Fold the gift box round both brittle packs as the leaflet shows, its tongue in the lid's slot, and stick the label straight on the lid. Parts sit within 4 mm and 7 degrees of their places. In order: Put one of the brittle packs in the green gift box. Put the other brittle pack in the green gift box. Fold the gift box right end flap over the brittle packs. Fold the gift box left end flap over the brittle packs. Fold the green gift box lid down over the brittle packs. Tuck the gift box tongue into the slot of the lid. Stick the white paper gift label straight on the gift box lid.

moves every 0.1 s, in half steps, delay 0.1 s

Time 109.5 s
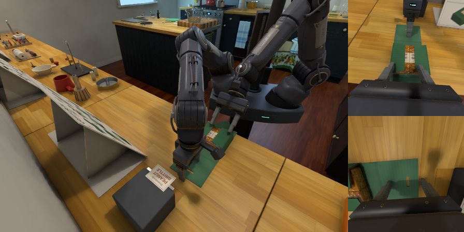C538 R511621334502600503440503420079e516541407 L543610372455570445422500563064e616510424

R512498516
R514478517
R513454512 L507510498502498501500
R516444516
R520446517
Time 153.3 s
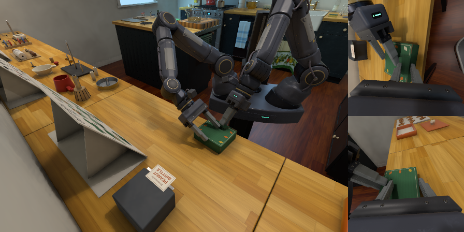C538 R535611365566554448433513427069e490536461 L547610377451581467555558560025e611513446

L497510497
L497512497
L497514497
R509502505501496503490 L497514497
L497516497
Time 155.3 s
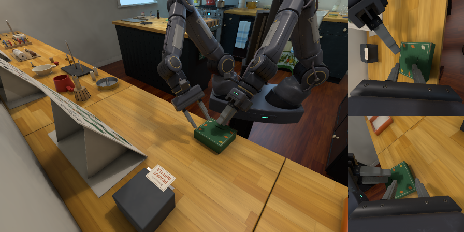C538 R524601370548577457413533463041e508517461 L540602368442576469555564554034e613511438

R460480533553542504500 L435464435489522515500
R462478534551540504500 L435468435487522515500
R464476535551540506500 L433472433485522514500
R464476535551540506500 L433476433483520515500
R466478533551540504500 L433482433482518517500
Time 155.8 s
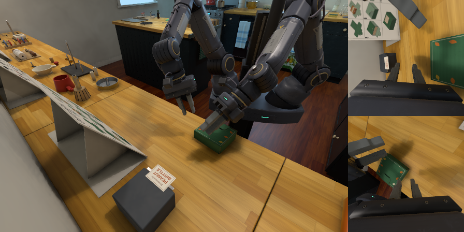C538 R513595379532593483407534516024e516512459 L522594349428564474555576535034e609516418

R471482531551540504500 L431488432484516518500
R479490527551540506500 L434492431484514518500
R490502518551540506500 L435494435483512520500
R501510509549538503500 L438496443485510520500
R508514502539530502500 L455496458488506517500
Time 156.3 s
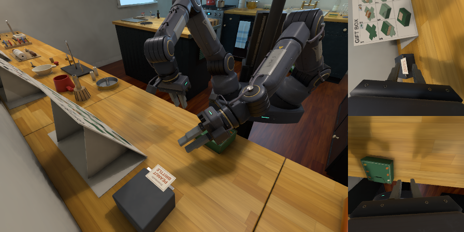C538 R506593385528594517421512560024e514515449 L504592331416548476546588516034e602529400

R509514499527520502500 L472496474491504514500
R508508501514512502500 L488494490
L499498497
hold
hold
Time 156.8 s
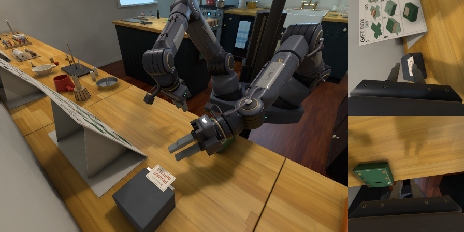C538 R507595385530591529430500572024e512519440 L498591326412541476539591510034e600537392

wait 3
R504498501
hold
hold
L503508499498502508500
L499520496496502518500
L499534491493500527500
L495540488491500535500
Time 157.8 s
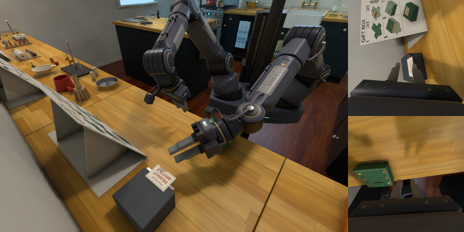C538 R507595385530591529430500572024e512519440 L498594325409535476534594509034e601539389

L490536478492500533500
L484528472492498527500
L483516476494498519500
L485508481496500511466
L493500489
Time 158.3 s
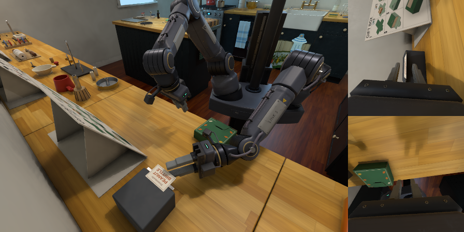C538 R507595385530591529430500572024e512519440 L494603319404510474509600502034e600554379

L499498497499500502500
hold
hold
hold
L504502501500500500500
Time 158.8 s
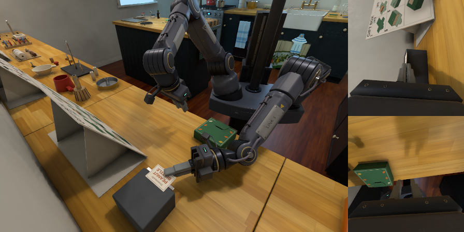C538 R507595385530591529430500572024e512519440 L492602318404507474506600502001e599558378

hold
hold
hold
hold
L506496506
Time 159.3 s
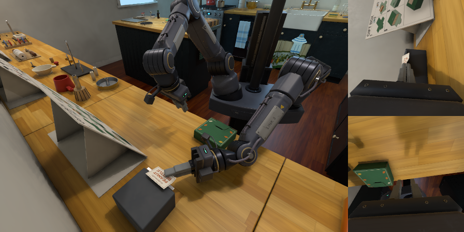C538 R507595385530591529430500572024e512519440 L492603318404507474506600502000e599558378

L510496509
L512494510
L506496506
hold
hold
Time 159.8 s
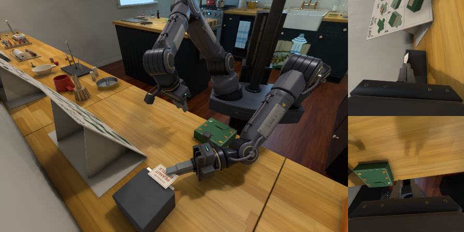C538 R507595385530591529430500572024e512519440 L494603319404507474507600502000e600556378

hold
hold
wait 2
L504496501
hold
hold
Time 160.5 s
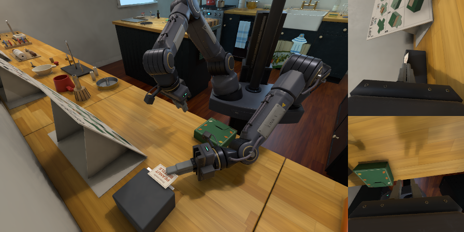C538 R507595385530591529430500572024e512519440 L494603319404507474507600502000e600556378

L501498503
hold
L509498511
L518496523
L528484532504500489500
L536470539507500471500
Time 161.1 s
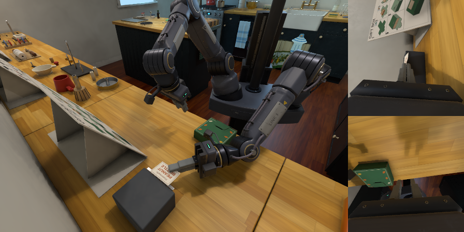C538 R507595385530591529430500572024e512519440 L496603322404508474508600502000e600553379

L551466550510502470500
L564474562515502480500
L574482572516504488500
R504498501 L577488575516504495500e549434530
R508498496 L580492580516504497500e549440530
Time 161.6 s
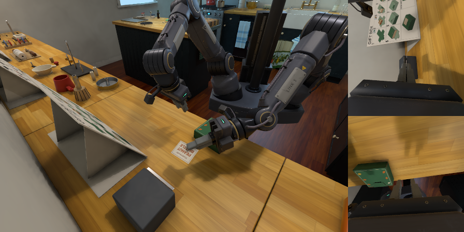C538 R507595385530591529430500572024e512519440 L511596337407529478526596513000e611530387

R516498488 L577494581516504497500e550446527
R531500474 L577496581518506497500e553452523
R549500459 L576500579518506497500
R560500444 L567512572513504498500
R565500435e507524446 L556526568509502497500
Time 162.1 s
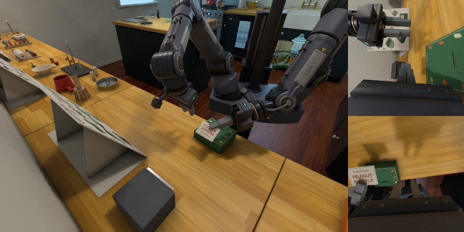C538 R515595378530591529430500572024e513520435 L531595358407533486529592526000e625516395

R565502435 L539532556
R559500445500500500500 L519526538502502501500
R549500459 L508516519
R531500474 L504506508
R514500488
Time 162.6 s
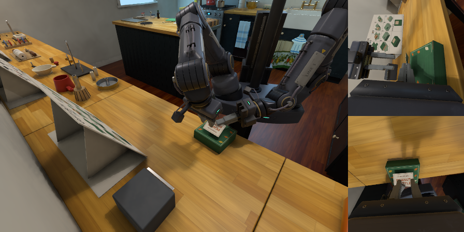C538 R530596363530591530430499571024e516526422 L538602368407535488530591529000e626514398

hold
hold
hold
hold
hold
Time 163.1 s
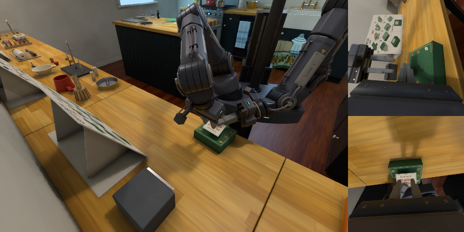C538 R531596362530591530430500572024e517526421 L538602368407535488530591529000e626514398

R499498502
hold
R501498503
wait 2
R506510506 L500506500497500501500
R510520509 L498516499494498505500
R508524509500502500500 L496520499494498506500
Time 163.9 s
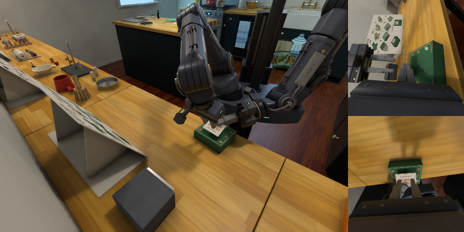C538 R531597362530591530430500571024e517526421 L538602368407534488530591529000e625514397

R506520506 L498516499494498505500
R505512504 L500508500497500503500
R503504503
hold
hold
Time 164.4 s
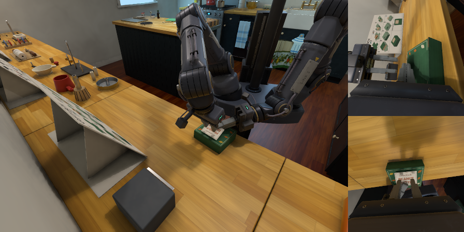C538 R532601363530591530431500572024e516526422 L537606368406530486526593526000e621517396

hold
R502502501 L502502501
R503506503 L502504501
R505514504 L502506501
R506522506 L502506501502500501500
R506528506500498500500
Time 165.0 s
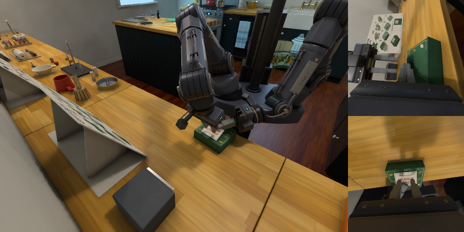C538 R532603364530591529431500572024e516527421 L537607368406530486526593526000e620518395

R505532504
R504524501
R503516503
R503510503
L503498503499500502514
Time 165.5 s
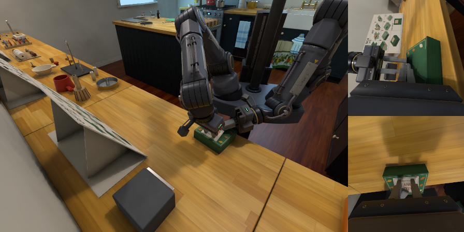C538 R533610364530590530430500571024e515528420 L537607367406531486526593526000e620519395

R500506500 L503496503499500502508
hold
hold
hold
hold
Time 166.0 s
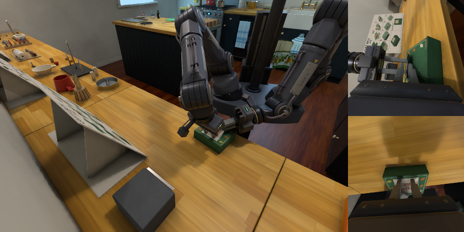C538 R533610364530591530430500571024e515528420 L537607368406530486526593526007e620519395

hold
hold
hold
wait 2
L506496506
L512494514
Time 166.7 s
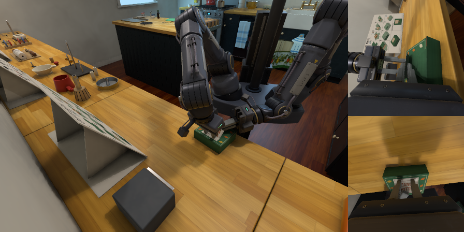C538 R533610364530591530430500571024e515528420 L537607368406530486526593526007e620519395

L519490521
R501504503497500501500 L528488524
R503504503491500508500 L547486525
R503506503484500518500 L567484521
R503508503475500526500 L585486504
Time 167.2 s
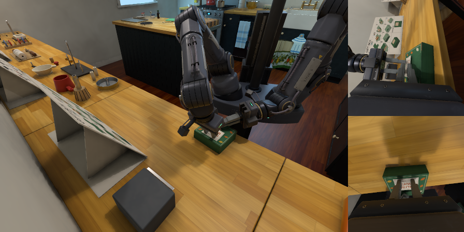C538 R533610364528592527430500571024e516527421 L544605373406530486526593526007e624515397

R501508503471500531500 L591490483
R501508503469500532500 L580492465e554490488
R501506503472500529500 L566488458500500500540
R504496508484500518500 L553476466500500500540
R508488513 L543466478500500500540
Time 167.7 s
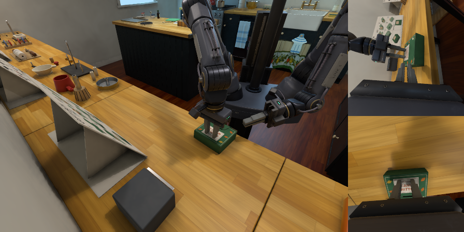C538 R533611364503600503430500571024e522516432 L565602368406530486526593526007e639511395

R517488520 L528470490500500500540
R522496524 L518480497500500500540
R516506516 L508492501500500500528
R510512507
R505510504
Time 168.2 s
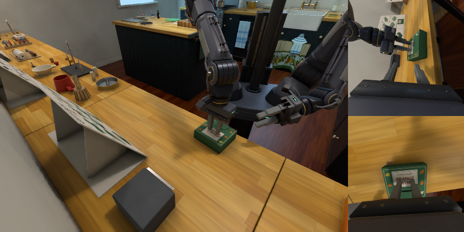C538 R537610368500600500430500572024e524513436 L572596364406530486526593526047e649508399

hold
R501494503
R501484503
R503472503503500497500
R503464503507500492540
